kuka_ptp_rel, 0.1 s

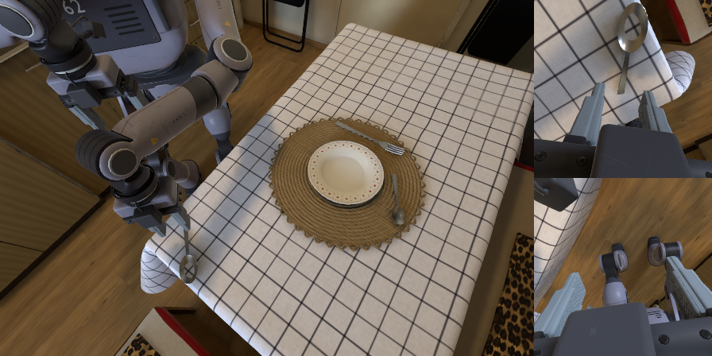R joints 99 0 -83 81 -82 99 -98, 401 47 194, 0 0 -100, 0 -100 0, 94. L joints 73 8 -59 57 52 -96 44, 599 106 77, 17 1 -98, 8 -100 0, 41. Torso joints 305. Camera 787 311 538, -49 0 -87, 16 98 -8

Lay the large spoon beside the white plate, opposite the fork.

L: PTP_REL {A1 0.08, A2 -0.10, A3 0.00, A4 -0.25, A5 -0.01, A6 0.05, A7 -0.10}
